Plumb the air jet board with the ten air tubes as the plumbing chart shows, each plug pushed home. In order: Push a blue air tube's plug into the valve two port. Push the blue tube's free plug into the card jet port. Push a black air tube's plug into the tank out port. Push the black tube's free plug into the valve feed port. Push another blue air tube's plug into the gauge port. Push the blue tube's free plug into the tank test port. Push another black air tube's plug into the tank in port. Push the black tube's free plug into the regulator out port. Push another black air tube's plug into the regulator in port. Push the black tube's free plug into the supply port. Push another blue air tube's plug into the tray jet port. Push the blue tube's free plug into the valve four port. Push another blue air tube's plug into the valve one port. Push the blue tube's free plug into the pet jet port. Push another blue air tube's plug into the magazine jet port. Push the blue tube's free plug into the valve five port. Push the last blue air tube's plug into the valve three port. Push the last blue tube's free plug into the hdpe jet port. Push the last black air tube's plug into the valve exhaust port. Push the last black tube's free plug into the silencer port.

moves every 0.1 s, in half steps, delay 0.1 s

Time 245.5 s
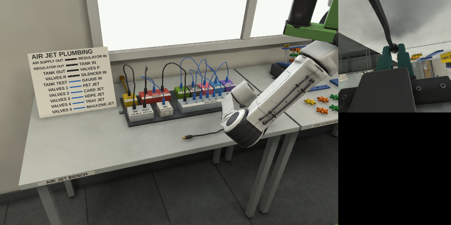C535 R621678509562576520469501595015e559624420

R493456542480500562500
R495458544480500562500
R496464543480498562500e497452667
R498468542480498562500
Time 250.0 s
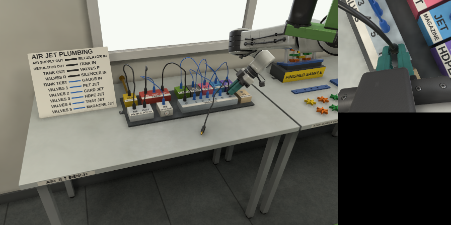C535 R581675553437577496493500600015e571588500

R500500500500500500500
R500500500501500497500
hold
hold
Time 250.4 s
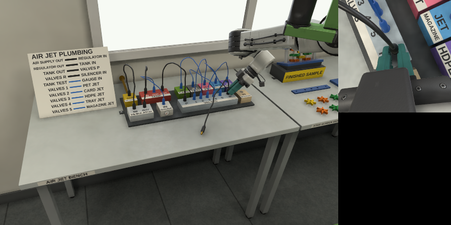C535 R581675553438578496493500600015e571589499

R500500500500500500500
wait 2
R499500498
hold
R499500498499500498500
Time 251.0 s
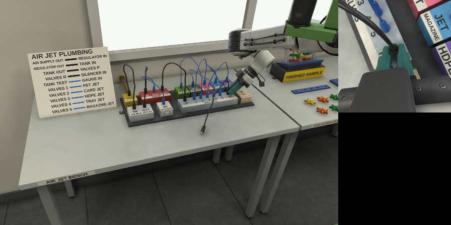C535 R581675553438578496493500600015e571588499

hold
hold
R501500497500500500514
R501500497500500500508
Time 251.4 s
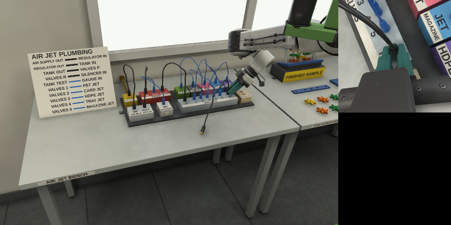C535 R581675553438578496493500600015e571588499

hold
hold
hold
hold
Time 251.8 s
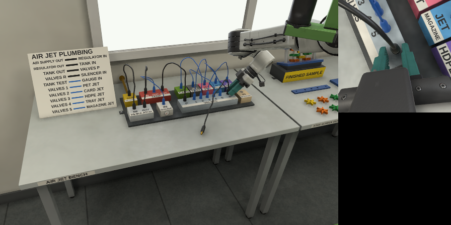C535 R581675552438578496493500600023e570588499

R511492502
R540478503
R560464490500508496504e504476514
R555460456500526488500e463452497
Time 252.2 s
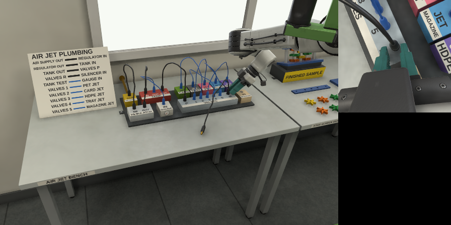C535 R586672553438579496494500600023e572587501

R532464420498542482500e423448468
R510476396495552477500e399456438
R499486390494556475500e395462420
R496490389491560475500e399460412
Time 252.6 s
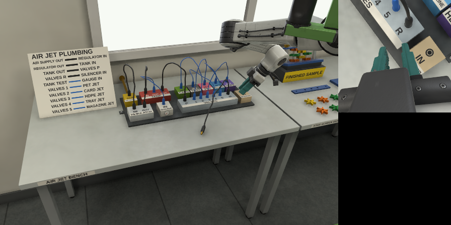C535 R592665536451586513525500597027e553577490

R499492390487560475500e413454415
R495498392483560477500e427452418
R489502396482562478500e436446417
R475502407480562480500e443436418
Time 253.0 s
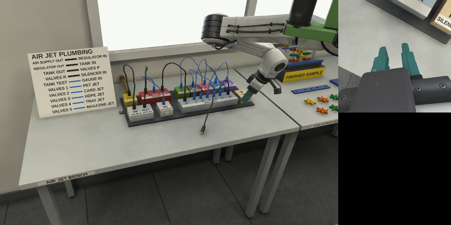C535 R592664514474594521564501577027e538567473

R457502421477560482505e456420431
R436504436474560486500e470408448
R421506450475560487503e484408463
R415506464476556489500e498416485
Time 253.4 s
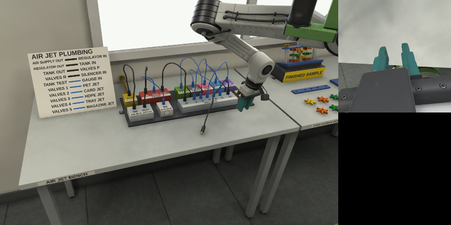C535 R582665498493599512591502542027e531549461

R416504472479552492504e508426505
R412504477479550497500e502452496
R410510477477550498500e485502462
R406516472476554499500e474538436
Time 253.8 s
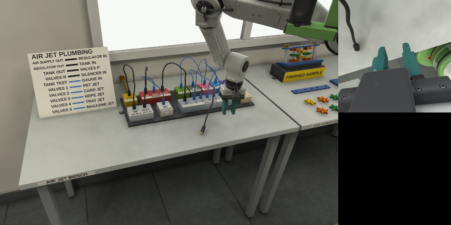C535 R564666492499600497600501505031e531541458

R404518468473558503500e474556433
R414524469477554505500e482558450
R434532473483542506500
R457530480489528505500
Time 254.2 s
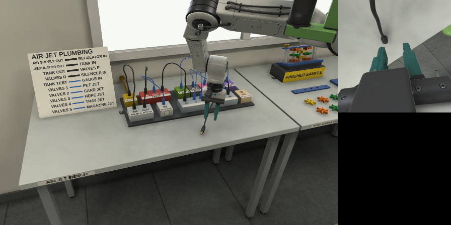C535 R545671485494598481595500468031e527551448

R480516491e495538473
hold
hold
hold
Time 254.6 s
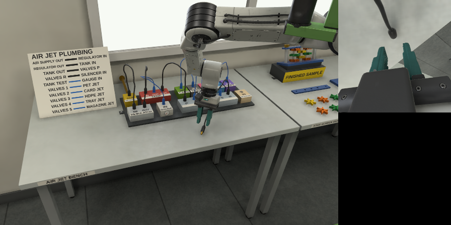C535 R541674483491597478592500460031e526556444

hold
hold
R502510503493502504497e503522508
R503522505488504507500e506542517
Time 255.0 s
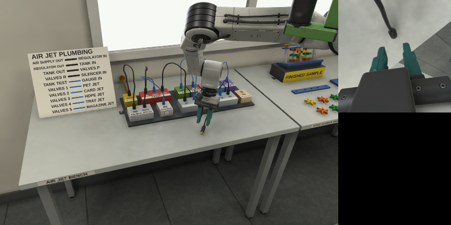C535 R541675484489597477591500460031e527557445

R506532506485506507507e511556524
R503534505485506507500e512558519
R505532504e510550508
R503526501e506534498
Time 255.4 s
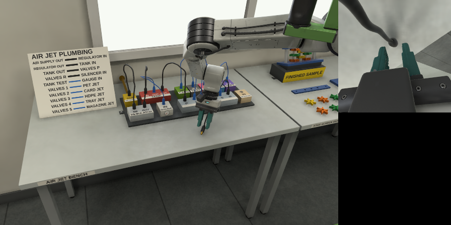C535 R542682485485594469590500456028e529569449

Re502518496
R500504500500500500472
hold
hold
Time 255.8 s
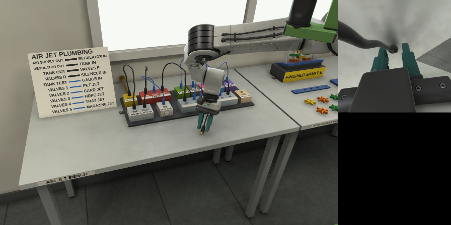C535 R542684485485594469590500456026e529571448

hold
hold
hold
R502494503501498502500
R511476517506488498500e497508476
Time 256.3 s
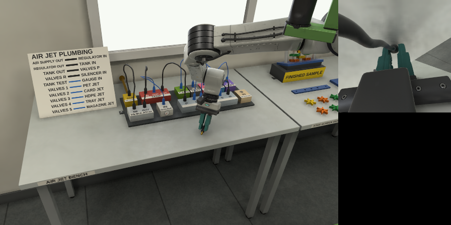C535 R542684485485594469590500457015e529571448

R521454537513474494500e494506464
R534444554522460493500e493498467
R547446570529450493500e495496477
R554452575532444494500e498502485
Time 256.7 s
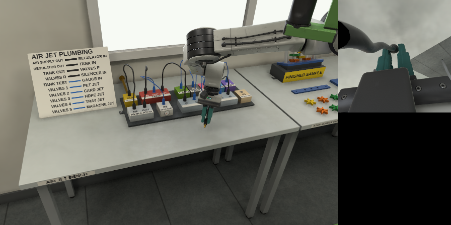C535 R548674494493597478597501477015e528571442

R555460576531442497500e500508493
R557470575532442501500e503514501
R560476576534444505500e507516515
R563480576533444507500e511518533
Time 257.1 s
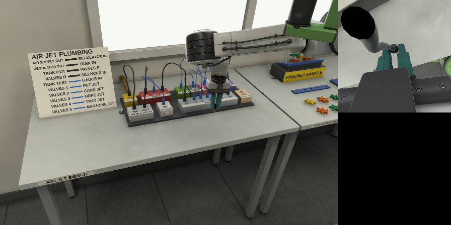C535 R559667510499600499598501519015e528574442

R565482577531444511500e517524549
R568490578528442515500
R569496579528442518500
R569500579526442519500
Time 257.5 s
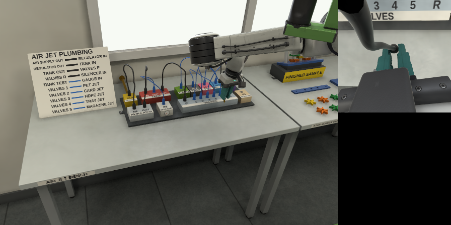C535 R573664526486597518582501557015e534581456

R566500579524442523500e571546612
R567500580520444525500e587534627
R570500581517446527500e604522635
R569504579515446528500e624522630
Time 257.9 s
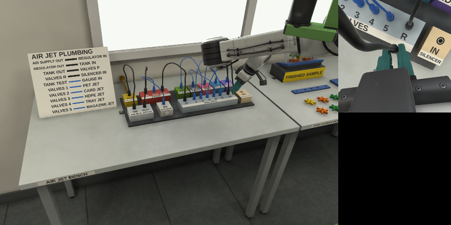C535 R587664543462590522552501585015e551589481

R564508575513450527500e634522611
R551516558507462522500
R532524536504476514500
R513518518503488508500
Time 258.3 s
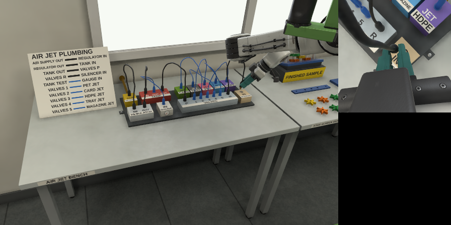C535 R598666557441580513522501597015e575593499

hold
hold
hold
R500500500501500497500
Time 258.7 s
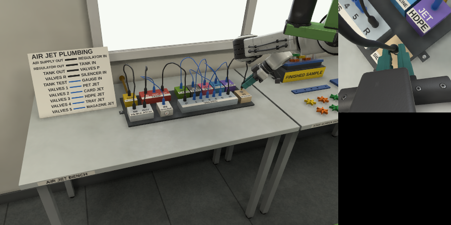C535 R599668559439578511519501598015e577594499

R503502501498500494500
R503506501498500494500
R503510501
R502512499
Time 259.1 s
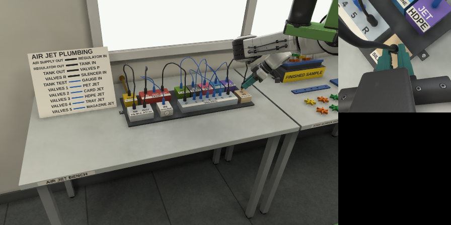C535 R600669559442580511519500598015e576595499

R502512499
R500512500
R500510500
R500510500
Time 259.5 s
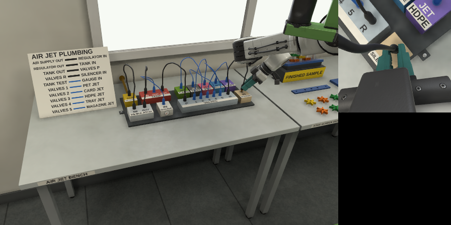C535 R600672559442581511519500598015e577596499

R500512500
R500514500
R500512500
R500514500
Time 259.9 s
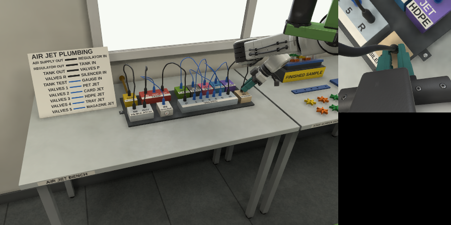C535 R600673559441580511519500598015e578597498

R500516500501502497500
R500518500
R501518502
R501520502
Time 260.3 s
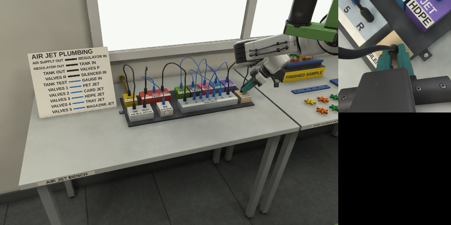C535 R600674559441580511519500598015e578597498

R500500500500500500500
R500498500501500497500
hold
hold
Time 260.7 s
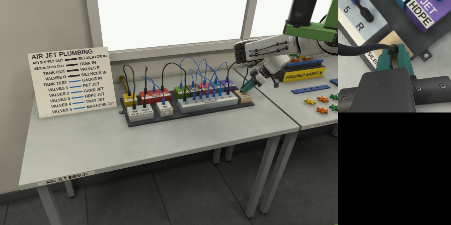C535 R600675559441580511519500598015e578598498

hold
R503498501
hold
R503498501499502498500
R503496501
hold
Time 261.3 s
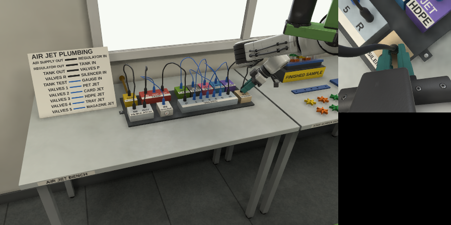C535 R600675559442581511519500598015e578598498

hold
R500500500
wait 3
R500500500500500500515
R500500500500500500508
hold
hold
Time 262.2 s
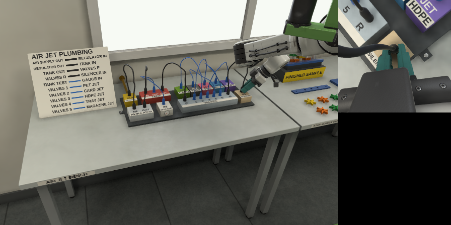C535 R600675559442581511520500598024e578598498

R508494497
R532480491
R555462486502500499512
R562436482500500496500
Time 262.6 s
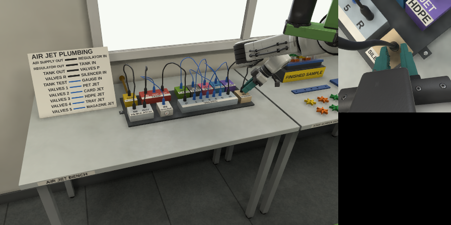C535 R604672558442581511520500598023e579597499

R556416484498500494530e500468519
R543402489498500489500e490444525
R535398495497500488540e485418533
R542406495496498486540e495410536
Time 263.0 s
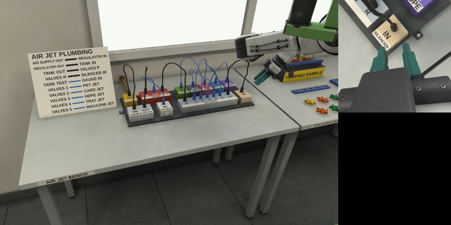C535 R615654555447584511520499598039e578586504

R556426491495498484540e509414537
R562456487496500486532e523432533
R556482488496500490500e529460524
R535496492e522488512
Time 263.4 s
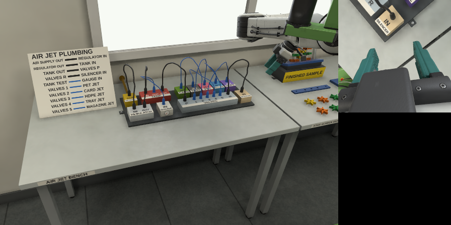C535 R626641553456589509520500598075e581573510

hold
hold
hold
hold
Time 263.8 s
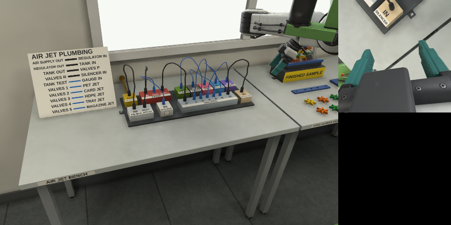C535 R629641553456590508519500598084e582573511

hold
hold
hold
hold
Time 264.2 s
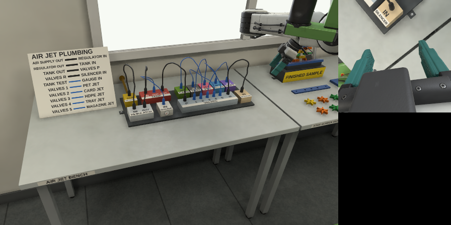C535 R629641553457590508519500598084e582573511

hold
hold
hold
hold
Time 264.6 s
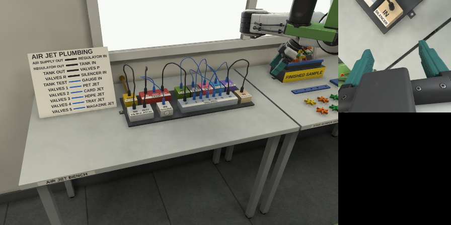C535 R629641553457590508519500598084e582573511

done
